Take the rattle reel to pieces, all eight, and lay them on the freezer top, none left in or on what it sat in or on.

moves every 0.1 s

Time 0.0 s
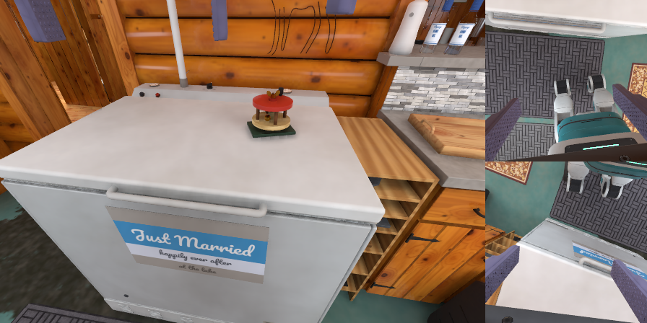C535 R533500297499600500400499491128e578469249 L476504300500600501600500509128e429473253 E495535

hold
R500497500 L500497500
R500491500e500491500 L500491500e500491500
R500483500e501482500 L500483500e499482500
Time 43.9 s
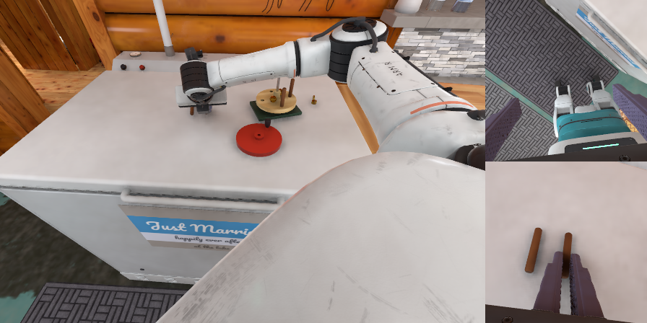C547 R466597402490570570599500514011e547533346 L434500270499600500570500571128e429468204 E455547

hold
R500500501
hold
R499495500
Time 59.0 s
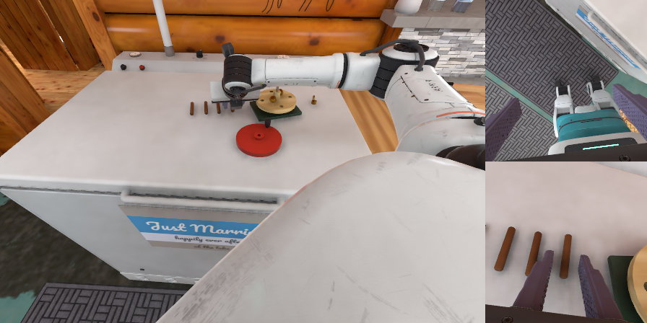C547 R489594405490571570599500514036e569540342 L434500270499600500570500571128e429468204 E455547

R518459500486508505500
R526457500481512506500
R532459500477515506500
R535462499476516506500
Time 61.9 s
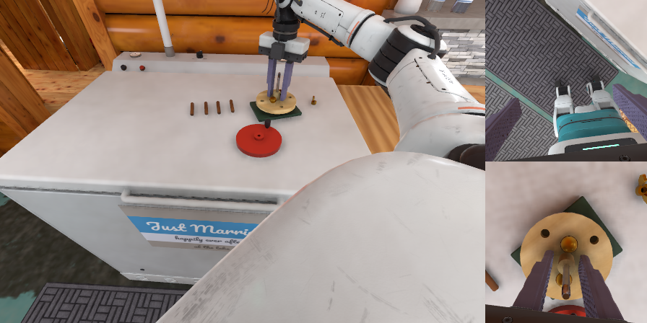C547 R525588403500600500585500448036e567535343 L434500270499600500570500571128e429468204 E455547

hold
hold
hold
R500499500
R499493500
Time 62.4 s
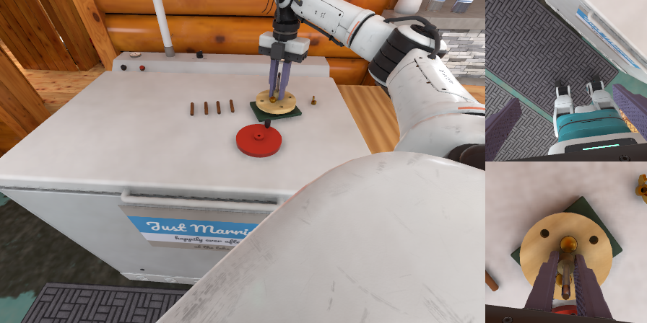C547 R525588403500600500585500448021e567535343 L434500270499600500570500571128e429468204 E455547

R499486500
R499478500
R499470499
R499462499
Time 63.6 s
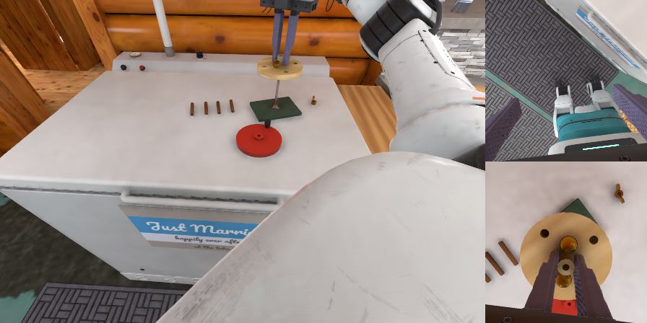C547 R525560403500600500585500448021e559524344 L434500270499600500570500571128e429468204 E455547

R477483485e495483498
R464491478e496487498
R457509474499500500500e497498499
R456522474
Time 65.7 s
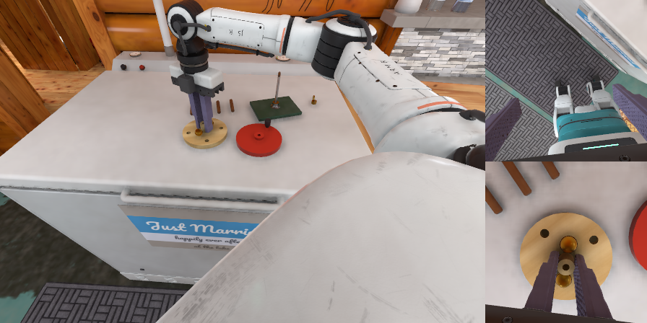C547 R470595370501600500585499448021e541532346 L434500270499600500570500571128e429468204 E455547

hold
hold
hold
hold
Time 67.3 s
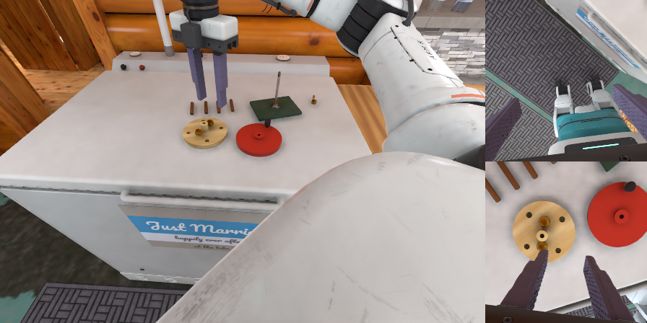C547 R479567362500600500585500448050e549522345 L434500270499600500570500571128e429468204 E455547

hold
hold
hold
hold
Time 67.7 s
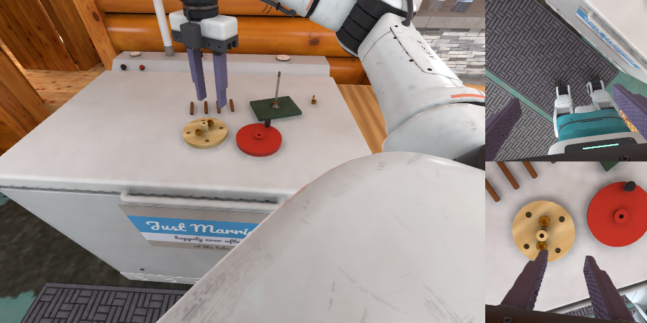C547 R479567362501600500585499448050e549522345 L434500270499600500570500571128e429468204 E455547

hold
hold
hold
hold
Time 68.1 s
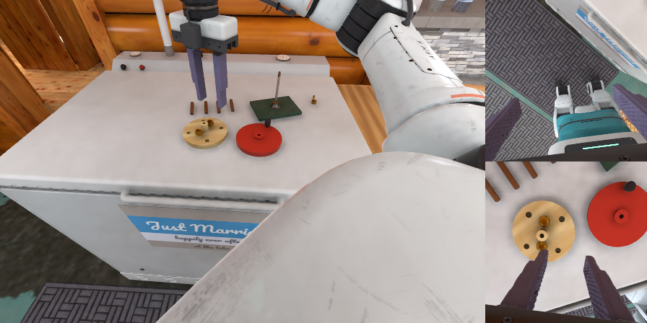C547 R479568362501600500585499448050e549522345 L434500270499600500570500571128e429468204 E455547

done
